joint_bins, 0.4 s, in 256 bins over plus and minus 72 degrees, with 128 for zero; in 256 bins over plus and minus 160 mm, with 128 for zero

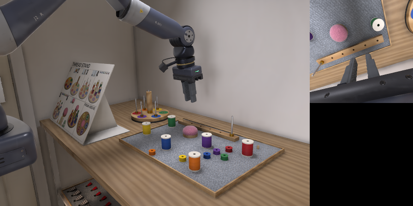R joints 14 65 48 0 58 1, 689 -161 126, 15 -4 -99, 26 97 0, 22. Torso joints 589. Base. Camera -19 -650 333, 70 67 -25, 68 -73 -5

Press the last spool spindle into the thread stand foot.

140 133 119 129 129 121 51 128 128 128 128
